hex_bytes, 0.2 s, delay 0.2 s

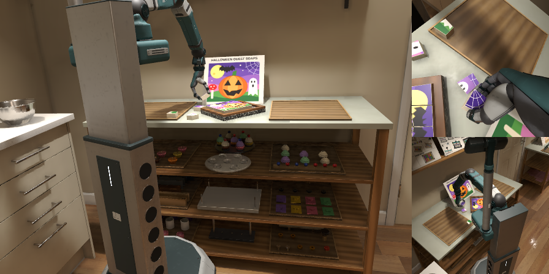R -28 321 1763, 54 80 -28, -78 59 20, 37, tips 16 20 125, 22 72 126, 4 72 125. Base. Camera 402, -2 31 95, 100 6 0

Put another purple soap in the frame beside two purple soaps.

71A6F78B47849E0C99C3F800800800800800800800800800800800800
